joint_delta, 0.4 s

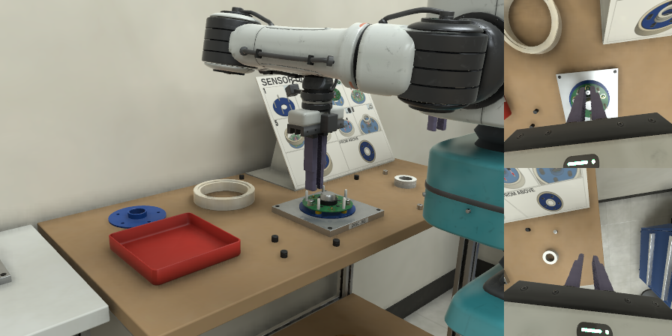R joints 94 76 -87 103 -88 96 -137, 419 -421 972, 0 0 -100, -29 -96 0, 22. L joints 94 16 -100 93 -87 81 -101, 439 23 899, 0 0 -100, 5 -100 0, 12. Torso joints 366. Base. Camera -253 765 1236, 74 -61 -29, -63 -77 0

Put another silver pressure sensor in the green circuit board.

L485498490497485486501488 B500500500
